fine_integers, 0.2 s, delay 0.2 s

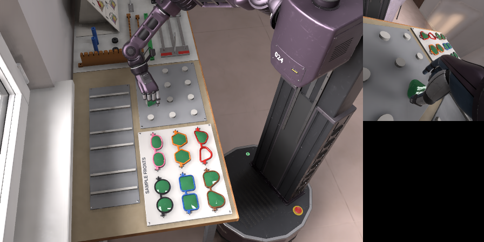R 362 -359 31, 1 3 -100, 0 100 3, 36, tips 12 6 105, 13 73 106, 5 36 62, -8 34 56, -18 32 50. Base. Camera 761 428 1119, -32 -48 -82, -83 55 1
36165,-35936,3068,13,31351,542,3649,1246,555,10460,1276,7283,10553,535,3645,6225,-818,3398,5560,-1806,3249,5014,0,0,0

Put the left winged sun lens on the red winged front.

36155,-37028,2655,45,31362,457,3639,1251,563,10462,1240,7279,10548,532,3605,6197,-824,3448,5522,-1804,3249,5023,3,-3,-2
